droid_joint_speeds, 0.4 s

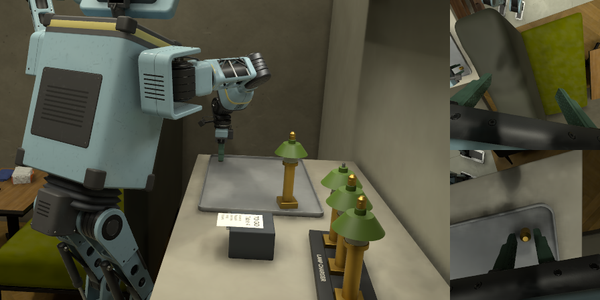R joints 113 13 -127 79 -77 57 -60, 523 -94 845, 0 -1 -100, 86 50 0, 29. L joints 4 139 36 119 138 -79 46, 353 249 1213, 0 0 -100, 0 100 0, 110. Torso joints 470. Base. Camera -955 -1035 1382, 81 51 -28, 54 -84 4

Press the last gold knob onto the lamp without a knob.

[-0.04, 0.03, 0.06, 0.00, -0.07, 0.04, 0.02, 0.74, 0.02, -0.01, 0.01, 0.00, 0.00, -0.01, 0.00, 0.00, -0.004, 0.000, 0.000, 0.000]
